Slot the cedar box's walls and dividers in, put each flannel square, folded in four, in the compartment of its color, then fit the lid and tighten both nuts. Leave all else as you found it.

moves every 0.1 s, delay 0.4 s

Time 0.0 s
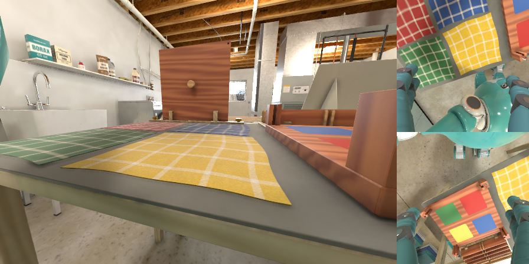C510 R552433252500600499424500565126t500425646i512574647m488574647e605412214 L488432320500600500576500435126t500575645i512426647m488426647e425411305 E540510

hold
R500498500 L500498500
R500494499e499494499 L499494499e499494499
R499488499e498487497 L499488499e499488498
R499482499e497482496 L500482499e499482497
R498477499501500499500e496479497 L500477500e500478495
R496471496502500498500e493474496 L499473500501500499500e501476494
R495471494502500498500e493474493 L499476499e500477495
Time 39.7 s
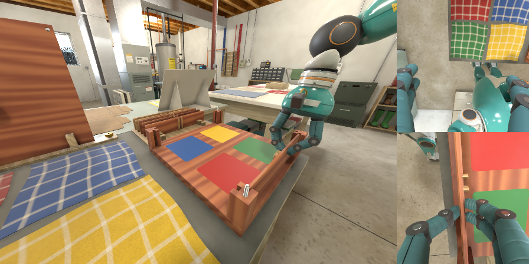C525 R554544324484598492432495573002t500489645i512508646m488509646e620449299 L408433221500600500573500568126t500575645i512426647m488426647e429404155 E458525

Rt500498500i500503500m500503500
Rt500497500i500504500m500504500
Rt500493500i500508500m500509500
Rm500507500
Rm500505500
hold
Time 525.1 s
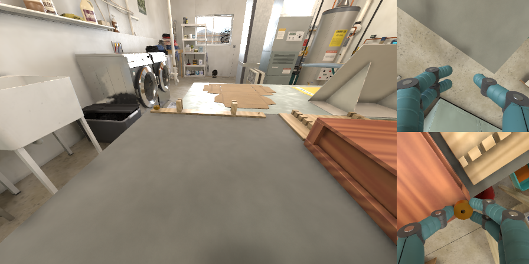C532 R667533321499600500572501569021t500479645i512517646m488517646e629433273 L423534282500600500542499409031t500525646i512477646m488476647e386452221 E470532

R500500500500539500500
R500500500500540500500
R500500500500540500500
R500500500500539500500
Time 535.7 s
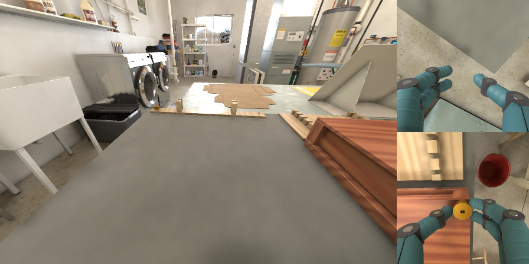C532 R667533321499600501600501491027t500475646i512519646m488520647e628432275 L423534282500600500542499409031t500525646i512477646m488476647e386452221 E470532

hold
hold
Rt500505500i500495500m500494500
hold
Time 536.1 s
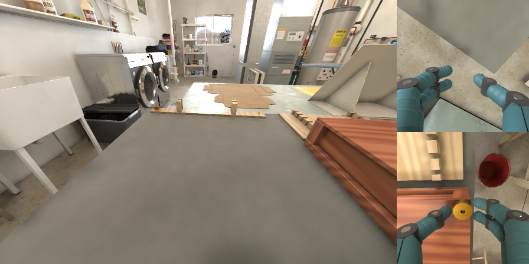C532 R667533321499600501600501491032t500475646i512523647m488523647e628432275 L423534282500600500542499409031t500525646i512477646m488476647e386452221 E470532

Rt500505500i500495500m500494500
Rt500500499i500495500m500494500
R500500499i500495500m500499500
Ri500495500
Rt500502500i500499500m500497499
Rt500506499i500497498m500493498
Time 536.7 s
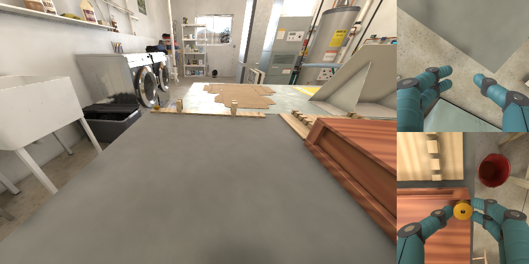C532 R667533321499600501600501491023t500478646i512518647m488518647e628432275 L423534282500600500542499409031t500525646i512477646m488476647e386452221 E470532

Rt500507498i500496498
Rt500507498i500495498m500493498
hold
Rt500507498
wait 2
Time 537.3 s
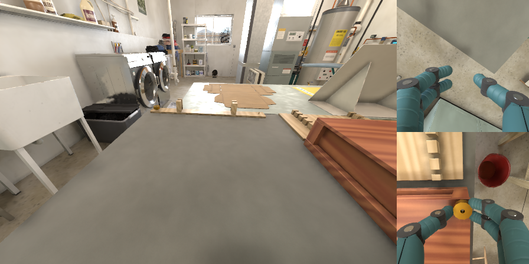C532 R667533321499600501600501491020t500479645i512516646m488517647e628432275 L423534282500600500542499409031t500525646i512477646m488476647e386452221 E470532

hold
R500500500
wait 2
R500500500500504500500
R500500500500510500500
R500500500500514500500
R500500500500515500500
R500500500500515500500
R500500500500515500500
R500500500500515500500
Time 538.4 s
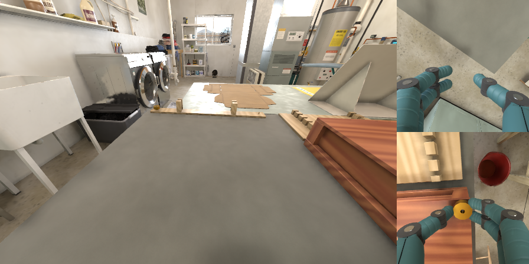C532 R667533321500600501598501481020t500479645i512516646m488517647e628432275 L423534282500600500542499409031t500525646i512477646m488476647e386452221 E470532

R500500500500515500500
R500500500500515500500
R500500500500515500500
R500500500500515500500
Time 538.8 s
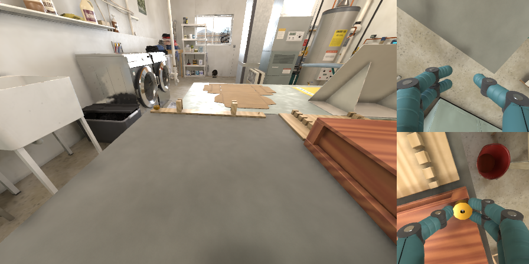C532 R667533321500600501591501459020t500479645i512516646m488517647e628432276 L423534282500600500542499409031t500525646i512477646m488476647e386452221 E470532

R500500500500515500500
R500500500500515500500
R500500500500515500500
R500500500500516500500
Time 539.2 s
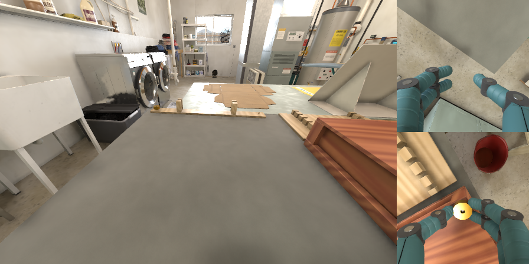C532 R667533321500600501580501440020t500479645i512516646m488517647e627431276 L423534282500600500542499409031t500525646i512477646m488476647e386452221 E470532

R500500500500516500500
R500500500500515500500
R500500500500515500500
R500500500500512500500t500508497i500495498m500492497
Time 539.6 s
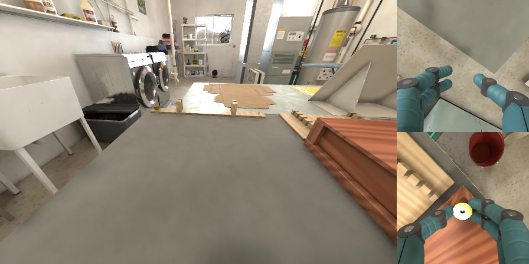C532 R667533321500600501564501423020t500479645i512516646m488517647e627431277 L423534282500600500542499409031t500525646i512477646m488476647e386452221 E470532

hold
hold
R500500500500502500500
R500500500500513500500t500509497i500495498m500492497
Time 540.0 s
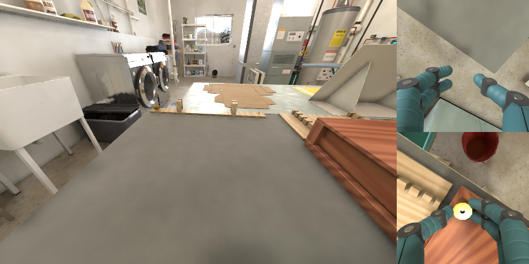C532 R667533321500600501544500410020t500479645i512516646m488517647e627431277 L423534282500600500542499409031t500525646i512477646m488476647e386452221 E470532

R500500500500524500500
R500500500500529500500i500494498
R500500500500531501500m500491497
R500500500500531501500
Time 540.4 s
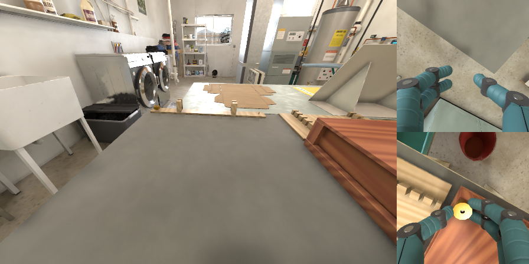C532 R667533321500600501538501408020t500479645i512515646m488516647e626431277 L423534282500600500542499409031t500525646i512477646m488476647e386452221 E470532

R500500500500528500500t500510497
R500500500500517500500
R500500500500506500500
hold
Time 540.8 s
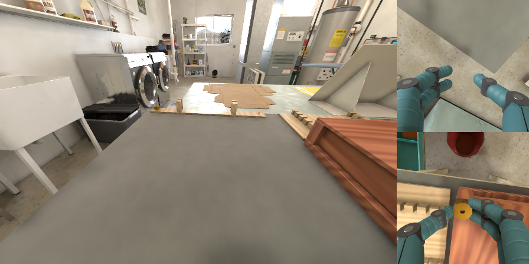C532 R667534321500600501495501400020t500479645i512515646m488516647e626431278 L423534282500600500542499409031t500525646i512477646m488476647e386452221 E470532

hold
Rt500508498i500495499m500493498
Rt500503499i500498499m500498499
Rt500499500i500501500m500501500
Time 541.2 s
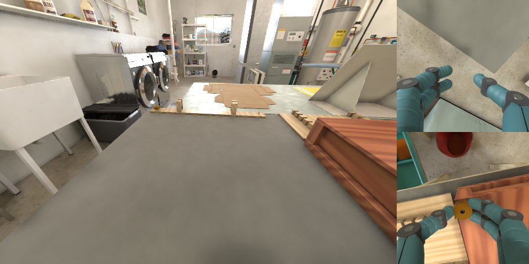C532 R668533321500600501474501403020t500479645i512516646m488517647e626431278 L423534282500600500542499409031t500525646i512477646m488476647e386452221 E470532

Rt500498500i500502500m500502500
Rt500497500i500503500m500503500
Ri500503500
Ri500503500m500503500
Rt500501500i500504500m500504500
Rt500501500
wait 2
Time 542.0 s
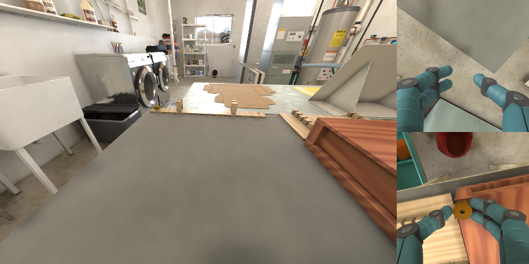C532 R668534321500600501474501403027t500475645i512519646m488520647e626431278 L423534282500600500542499409031t500525646i512477646m488476647e386452221 E470532

R500500500500493500500i500501500
R500500500500481500500
R500500500500473500500
R500500500500470500500
R500500500500469500500
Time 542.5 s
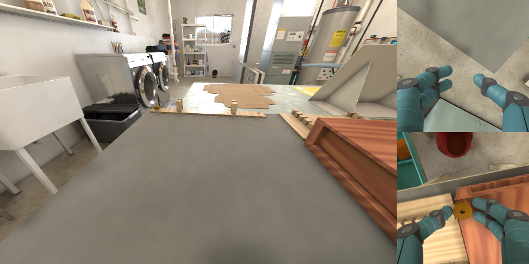C532 R668534321500600501475501403030t500476645i512522646m488523647e626431278 L423534282500600500542499409031t500525646i512477646m488476647e386452221 E470532

R501500500500470500500
R501500500501470500500
R500500501501469500500
R500500500500470500500
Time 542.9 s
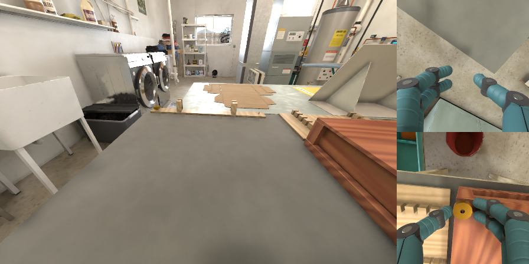C532 R667534321500600500516501401030t500476645i512523646m488523647e627431277 L423534282500600500542499409031t500525646i512477646m488476647e386452221 E470532

R500500500500470500500
R500500500500469500500
R500500500500470500500
R500500500500470500500
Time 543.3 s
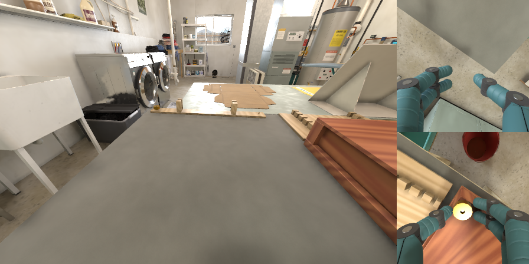C532 R667534322499600501559501419030t500476645i512523646m488523647e627432276 L423534282500600500542499409031t500525646i512477646m488476647e386452221 E470532

R500500500500470500500
R500500500501470500500
R500500500501469500500
R500500499500470500500
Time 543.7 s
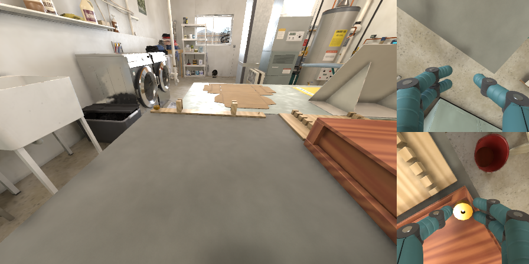C532 R667534321499600501589501454030t500476645i512523646m488523647e628432275 L423534282500600500542499409031t500525646i512477646m488476647e386452221 E470532

R500500500500470500500
R500500500500470500500
R500500500500469500500
R500499500501469500500
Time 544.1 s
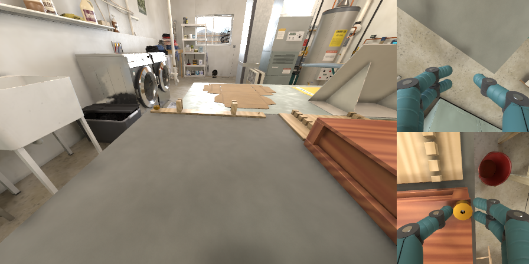C532 R667534321499600501600501499030t500476645i512523646m488523647e629433274 L423534282500600500542499409031t500525646i512477646m488476647e386452221 E470532

R500499500501470500500
R500500500500470500500
R500500501500470500500
R500500500500470500500
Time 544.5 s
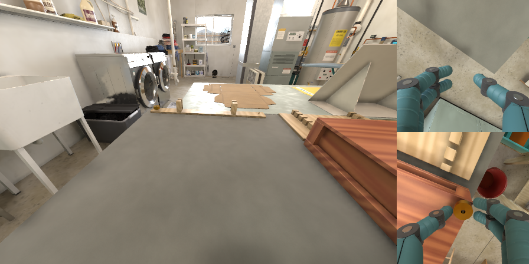C532 R667534321498600500590501544030t500476645i512523646m488523647e629433273 L423534282500600500542499409031t500525646i512477646m488476647e386452221 E470532

R500500500500469500500
R500500500500469500500
R500500500500477499500
R500500500500489500500
